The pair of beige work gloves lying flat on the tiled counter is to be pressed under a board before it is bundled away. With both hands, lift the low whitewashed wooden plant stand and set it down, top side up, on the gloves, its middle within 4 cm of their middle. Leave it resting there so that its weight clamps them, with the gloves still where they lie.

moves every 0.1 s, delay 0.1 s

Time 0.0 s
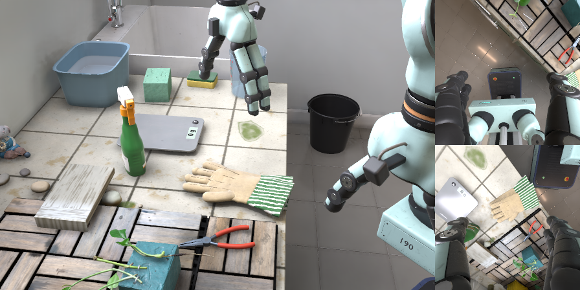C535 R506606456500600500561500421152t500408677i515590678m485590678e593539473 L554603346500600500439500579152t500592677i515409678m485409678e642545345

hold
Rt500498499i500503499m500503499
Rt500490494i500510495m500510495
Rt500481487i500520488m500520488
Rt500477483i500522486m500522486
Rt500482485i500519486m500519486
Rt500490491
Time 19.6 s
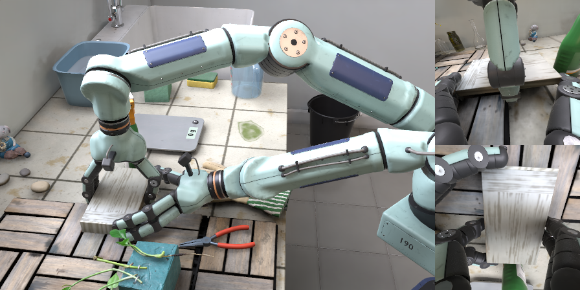C535 R448662433500600499401500512105t500448677i515575680m485576680e533587460 L454663431406531511514506599152t500605669i515399671m485394668e605617409

hold
hold
Le499501497
hold
hold
hold
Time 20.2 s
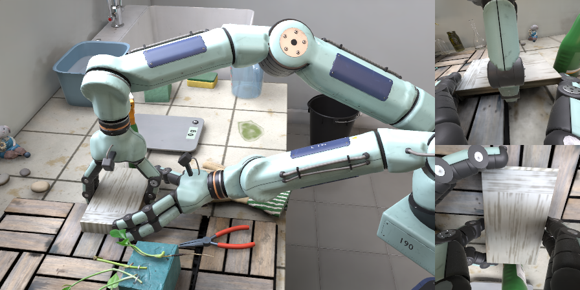C535 R448662433500600500401500512105t500448677i515575680m485576680e533587460 L454663431406531511514506599152t500605669i515399671m485394668e604617409

R502499499
Le500501498
hold
Lt500494503i500504502m500508505
Le499501498
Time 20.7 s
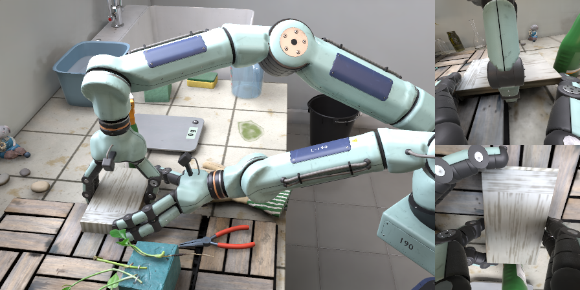C535 R448662433500600500401500512105t500448677i515575680m485576680e533587460 L454663431406531511514506599152t500605669i515399671m485394668e604616408

hold
Le499500497
Rm500486502
Le498500497
Le499499496
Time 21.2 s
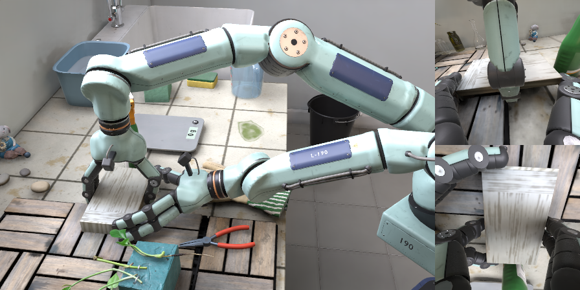C535 R448662434500600500401500513105t500448677i515576680m485576680e533587460 L454663431406531511514506599152t500605668i515400672m485394668e603615406

Le498498494
Le497498493
Le497498493
Le497498493
Le497498492
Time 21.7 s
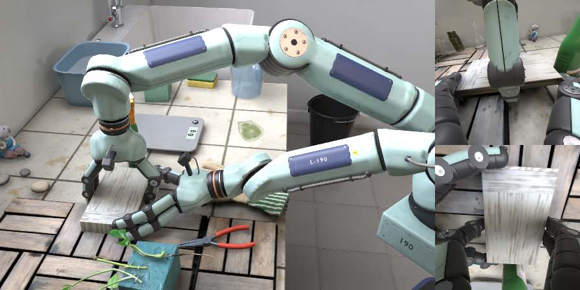C535 R448662434500600500401500513105t500449677i515576680m485576680e533587460 L454663431405531511513506599152t500605668i515400672m485394668e602614403

Le496498490
Le496498489
Le495499489
Le496499488
Le495500488
